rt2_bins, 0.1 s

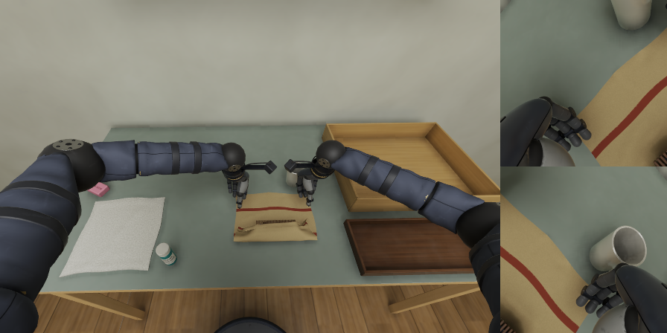R 523 -185 65, -40 -6 -91, 90 17 -41, 35, tips 14 22 125, 21 72 126, 4 72 126, -13 72 122, -28 75 109. L 516 29 64, -40 5 -91, -90 13 41, 35, tips 15 -21 125, 21 -72 126, 4 -72 125, -13 -72 122, -28 -74 109. Base. Head 0 49. Camera 128 0 674, 66 0 -75, 0 -100 0

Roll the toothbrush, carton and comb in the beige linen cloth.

0 131 128 129 130 116 129 157 128 128 128 128 129 128 128 129 128 128 128 128 128 128 128 132 128 129 127 116 125 155 128 128 128 128 127 128 128 127 128 128 127 128 128 127 128 128 128 128 128 128
